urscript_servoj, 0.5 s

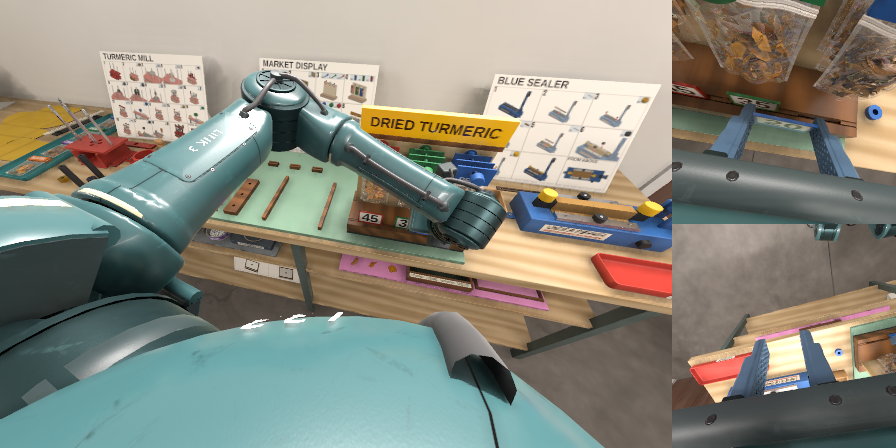R joints 130 70 -96 108 -66 115 32, 357 -346 332, 0 0 -100, -18 98 0, 34. L joints 93 7 -105 103 52 -89 113, 479 -16 102, 63 13 -77, 20 -98 -1, 59. Torso joints 353. Base. Head 25 49. Camera 100 33 478, 59 27 -76, 42 -91 0
servoj([2.2702, 1.2259, -1.6841, 1.8880, -1.1545, 2.0024, 0.5571]) # right
rq_move(177) # right
servoj([1.6302, 0.1172, -1.8413, 1.8050, 0.9107, -1.5600, 1.9709]) # left
rq_move(118) # left
set_torso([0.353])
set_base([0.000, 0.000, 0.0000])
set_head([0.4336, 0.8575])

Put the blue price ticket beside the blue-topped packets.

servoj([1.5941, -0.0308, -1.8379, 1.5650, 0.9000, -1.5076, 1.9150]) # left
rq_move(141) # left
set_base([0.000, 0.000, -0.0002])
set_head([0.4361, 0.8563])
